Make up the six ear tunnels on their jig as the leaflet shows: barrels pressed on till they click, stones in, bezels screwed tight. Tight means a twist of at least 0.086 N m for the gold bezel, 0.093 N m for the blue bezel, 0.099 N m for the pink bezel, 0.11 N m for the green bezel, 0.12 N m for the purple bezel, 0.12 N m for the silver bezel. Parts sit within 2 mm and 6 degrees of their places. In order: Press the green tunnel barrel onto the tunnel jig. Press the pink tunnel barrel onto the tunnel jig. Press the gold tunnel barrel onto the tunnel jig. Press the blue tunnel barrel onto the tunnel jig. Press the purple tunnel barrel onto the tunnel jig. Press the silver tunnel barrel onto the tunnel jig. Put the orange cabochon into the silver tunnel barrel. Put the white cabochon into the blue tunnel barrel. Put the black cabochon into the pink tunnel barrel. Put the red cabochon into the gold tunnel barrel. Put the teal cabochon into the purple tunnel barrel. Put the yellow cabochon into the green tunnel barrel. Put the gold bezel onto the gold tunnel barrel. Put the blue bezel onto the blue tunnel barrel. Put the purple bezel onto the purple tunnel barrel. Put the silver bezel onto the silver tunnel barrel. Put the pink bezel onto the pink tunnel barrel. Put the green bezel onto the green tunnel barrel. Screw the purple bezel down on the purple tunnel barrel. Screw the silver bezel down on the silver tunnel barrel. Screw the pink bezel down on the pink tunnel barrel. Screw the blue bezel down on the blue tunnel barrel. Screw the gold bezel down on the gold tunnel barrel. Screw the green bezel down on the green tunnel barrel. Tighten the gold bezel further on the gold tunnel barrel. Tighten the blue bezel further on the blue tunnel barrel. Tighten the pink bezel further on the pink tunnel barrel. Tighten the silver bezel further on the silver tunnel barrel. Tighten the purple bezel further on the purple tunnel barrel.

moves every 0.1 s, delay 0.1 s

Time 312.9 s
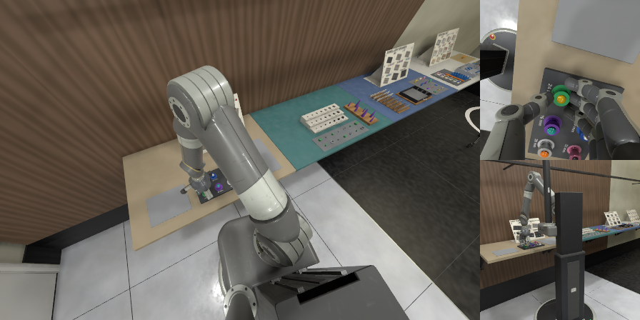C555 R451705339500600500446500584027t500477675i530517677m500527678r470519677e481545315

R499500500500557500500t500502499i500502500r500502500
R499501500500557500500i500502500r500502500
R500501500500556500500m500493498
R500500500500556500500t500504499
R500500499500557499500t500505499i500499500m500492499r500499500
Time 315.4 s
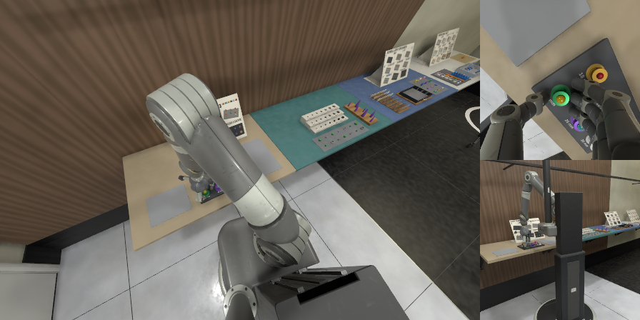C555 R451705339500600500506500600038t500468676i530529678m500530678r470529678e474546308

R500500500499444500500
R500500501499444500500
R501500501500444500500
R501500500500444500500
R500500500499444500500
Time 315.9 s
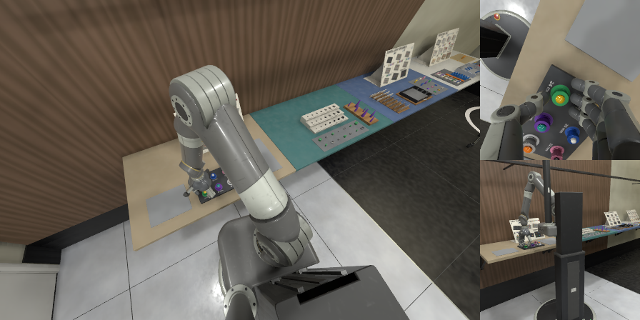C555 R451705339500600500413500550038t500468676i530529678m500530678r470529678e482545316

R500500500499444500500
R501500501500444500500
R500500500500444500500
R500500500500443500500
R500500501500444500500
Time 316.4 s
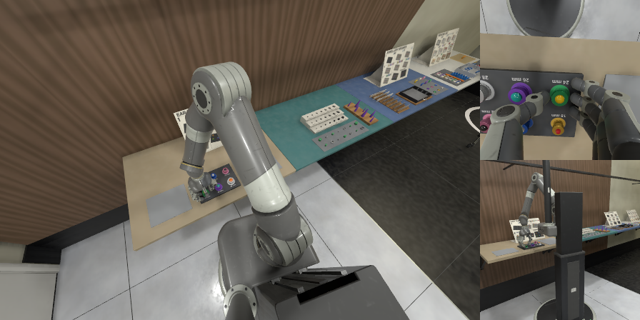C555 R451705340500600500417500445038t500468676i530529678m500530678r470529678e490547325

R500500500499444500500
R500500500499445500500
R500500500500446500500
R500500500500454500500
R499500500500464500500
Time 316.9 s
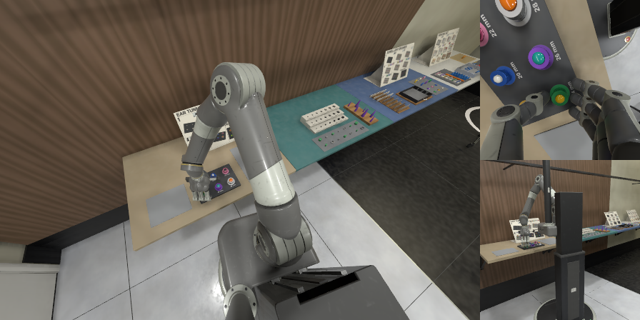C555 R451705340500600500508500400038t500468676i530529678m500530678r470529678e498550333

R500500500500479500500
R500500500
hold
hold
Rt500503500i500497500m500497500r500498500
R500499500500502500500t500506500i500495500m500494500r500495500
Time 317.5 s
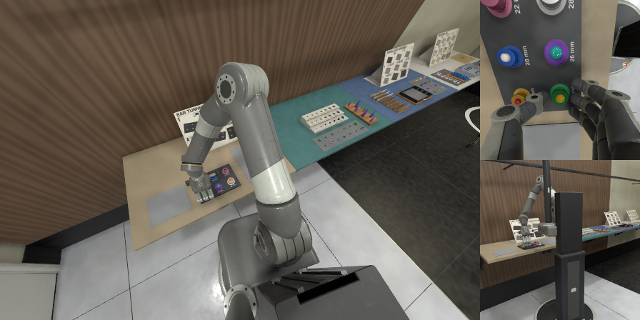C555 R451705340500600500534500406038t500468676i530529678m500530678r470529678e501551335

R500499500500504500500i500495500
R500500500500506500500t500505500i500495500m500495500r500496500
R501500501500516500500t500503499i500499499m500498499r500499500
R501500501500528500500t500508497i500497499m500495498r500498499
R501501500500541500500t500513495i500495498m500492497r500495498
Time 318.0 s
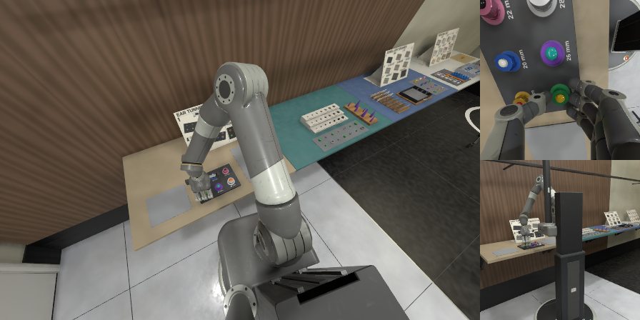C555 R451705340501600500520500402029t500473676i530523678m500526679r470524678e500551334

R501501500500551500500t500511496i500496499r500496499
R500500499500555500500i500496499m500491498r500497499
R500500498500556500500
R501500498500557500500i500499500r500499500
R500500498500557500500t500509497
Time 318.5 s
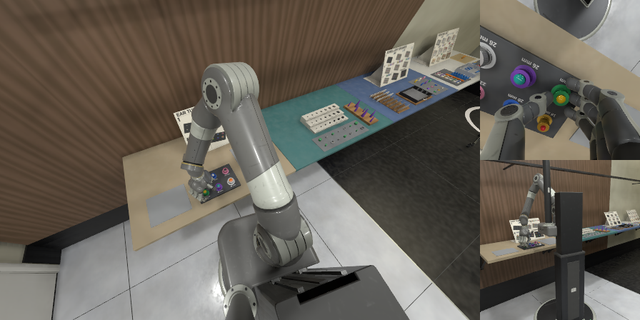C555 R451706340500600500431500428027t500476675i530519676m500526678r470520676e493548328

R499500498500557500500t500508497
R499500498500557500500t500508498
R499500499500558499500t500507498
R499500500500558499500r500501500
R500500500501557500500t500506498i500501500
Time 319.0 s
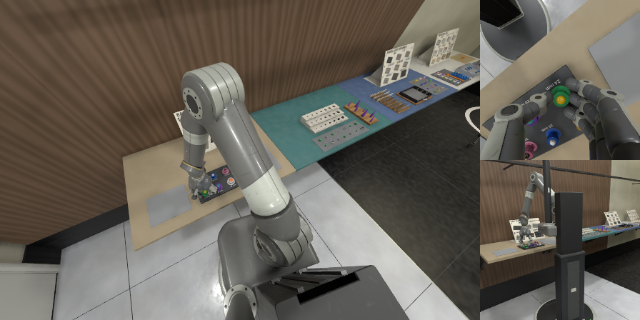C555 R451706339500600499405500531027t500476675i530518676m500526678r470520676e485546320

R500500500501557500500
R500500500500557500500t500505499m500491498
R500501500500557500500
R500501499500557500500
R500500499500557500500
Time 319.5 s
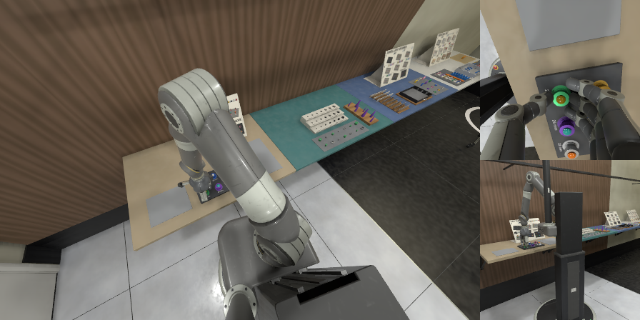C555 R451706339500600500486500599027t500476675i530519677m500526679r470520676e477545311

R500500500500557500500m500492498r500500501
R500501500500557500500
R500500500500557500500t500504499i500501501r500501501
R500500500500557500500m500493498
R500500500500557500500t500503499
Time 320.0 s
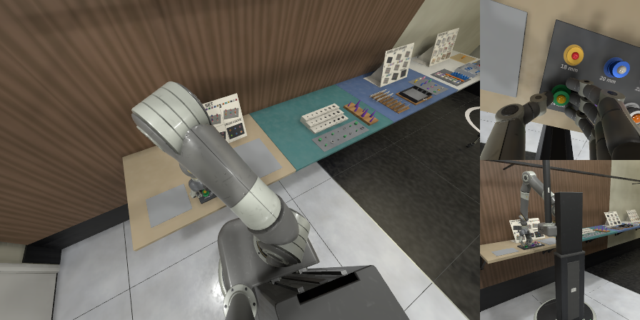C555 R450706339500600500583500556027t500476676i530519677m500526679r470521677e469547302

R500500500500557500500r500501500
R500500500500557499500t500502499i500501500m500494498
R500500500500556499500m500495499
R501500502501547500500t500501500i500501500m500499500
R501500501500534500500t500499500m500501500
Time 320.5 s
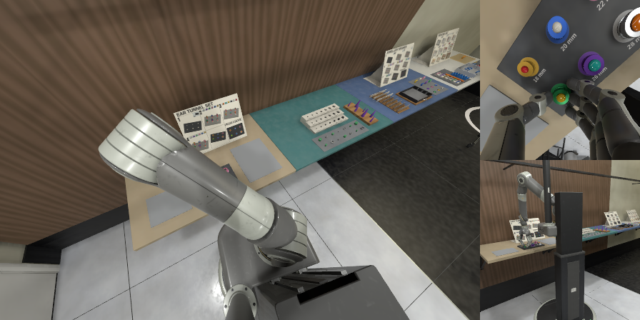C555 R450705340500600500587500450027t500475676i530521678m500526679r470522677e459552290

R501499500500511500500t500498500i500502500m500502500r500502500
R501498500500487500500t500497500i500503500m500504500r500503500
R501495500500466500500t500496500i500505500m500505500r500505500
R501494499500451500500t500495499i500506500m500503499r500505500
R500493499500445500500t500496499i500505500m500500499r500504500
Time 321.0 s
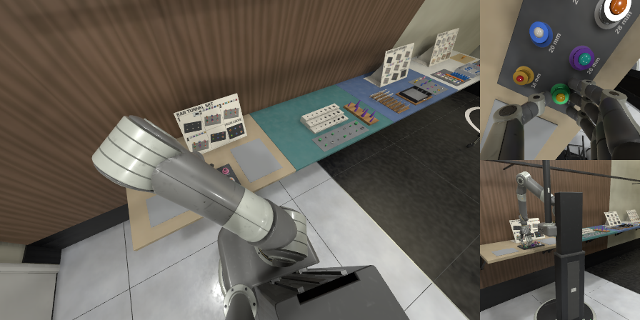C555 R451704340500600500585500447035t500472676i530524678m500530679r470525678e460551289

R500492500500444500500t500498500
R500491500500444500500r500502501
R500491500500445500500
R500491500500445500500i500501500
R501492499499445500500
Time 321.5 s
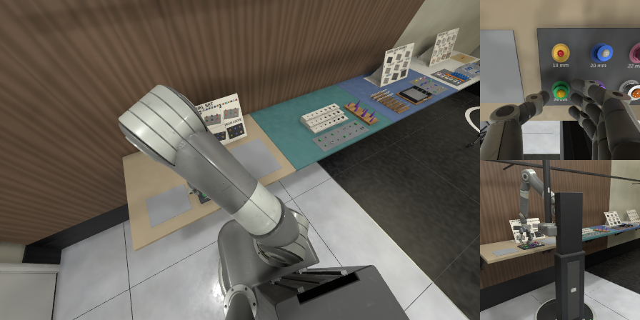C555 R450700339500600501586500550039t500468676i530529678m500530678r470529678e470544297

R501493500499445500500
R501494500500446500500
R501495500500456500500
R500497500499468500500
R500499500499483500500
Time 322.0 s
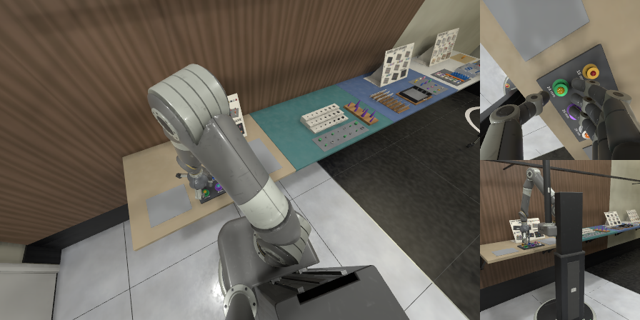C555 R451696339500600501503499600039t500468676i530529678m500530678r470530678e480540303

R500500500500495500500
hold
hold
hold
Rt500493503i500511503m500507502r500512503
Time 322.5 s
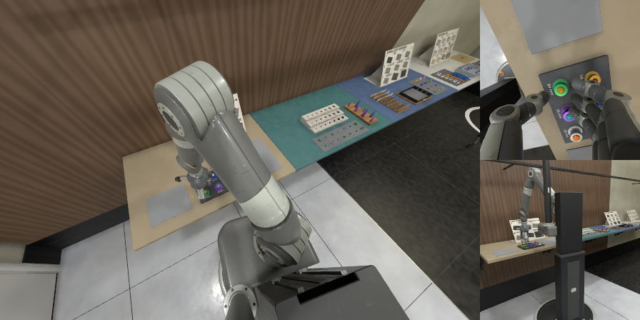C555 R451696339500600500487500599039t500468676i530529678m500530678r470530678e481539305

Rt500474506i500536505m500525505r500537504
Rt500454504i500573493m500546503r500573492
Rt500450499i500580479m500549498r500579478
Rt500459494i500558476m500536495r500557476
Rt500477494m500520495
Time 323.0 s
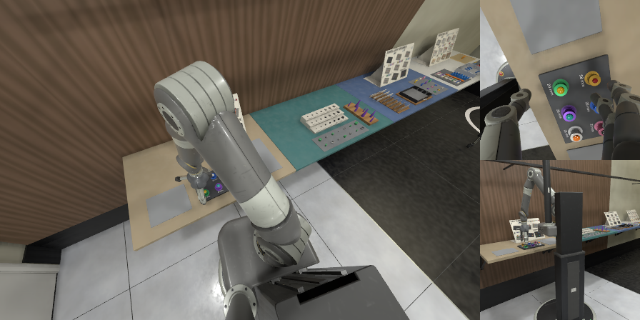C555 R451696339500600500487500599130t500424681i530607671m500577681r470606671e481539305

Rr500512491
Rt500494498i500505496
Rt500500499i500506495m500497500
R500500500500497500500t500510499m500488500
R500500500500492500500t500511500m500488500
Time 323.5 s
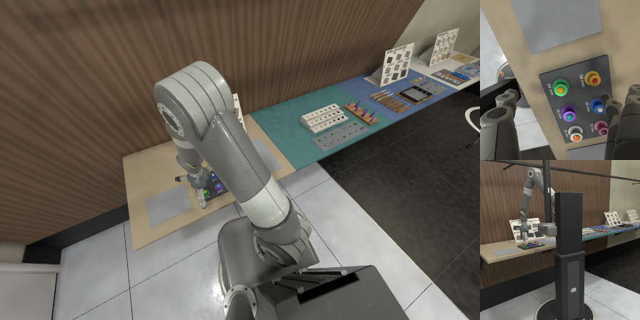C555 R451696339500600500486500599152t500409676i530623658m500588678r470625657e481539305

R500500500500482500500t500511500m500489500
R501500500500471500500t500508500m500489500
R501501500500465500500t500507500m500488500
R500501500500462501500t500506500m500489500
R500501500500460501500t500506499m500489500
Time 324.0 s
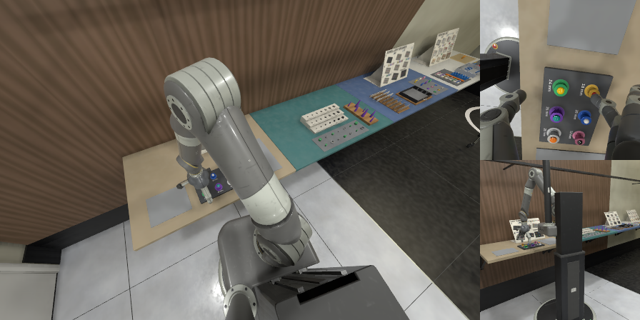C555 R451696339500600500441500581120t500424677i530624658m500568678r470625657e484539308

R501501500501460500500t500507499m500488500
R500501500500460500500t500508499m500488500
R500500501500460501500t500509500m500488500
R500500502500460501500t500509500m500488500
R500501500500460501500t500509500m500488500
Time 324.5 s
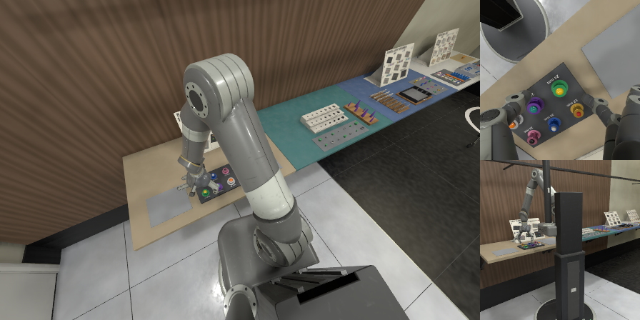C555 R451697339498600500401498514093t500435676i530624658m500551678r470625657e490540315

R500501500500461501500t500510500m500488500
R501501500499461500500t500510500m500488500
R501501500499460500500t500510500m500488500
R500501501500460501500t500510500m500489500
R500501500500460501500t500512500m500494500
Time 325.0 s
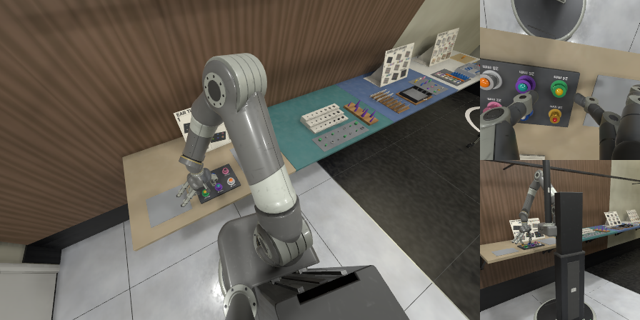C555 R451697339498600498420497439063t500448676i530624658m500534678r470625657e497542322

R500501500499461500500t500512500m500496500
R500501500499462500500t500512500
R499501501499464501500t500512500
R500501500500471501500t500502499m500497499
R500501500500479500500t500507498i500499501m500487496r500497503
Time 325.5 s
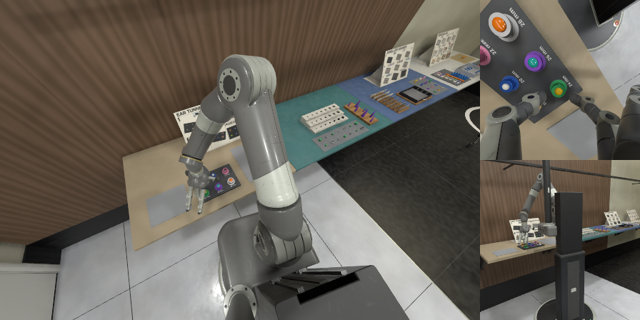C555 R451698339499600496481496402041t500463676i530624658m500528678r470625657e503545330

R500506500500489500500t500505500i500501499m500501500r500499500
R500512500500497500500t500504500m500503501
R500513500t500503501m500507502r500501499
R500510499i500502498
R501507500t500502500
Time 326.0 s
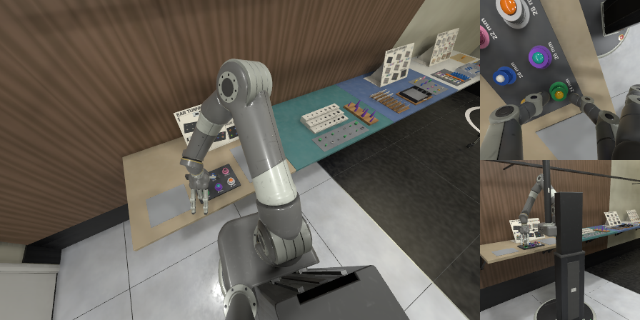C555 R451703339500600496496496400036t500468676i530623659m500527678r470624657e502549333

R500504500t500503500i500502498m500497500
Rt500505500m500495500
Rt500505500
Rt500505500m500495500
Rt500499500m500495500
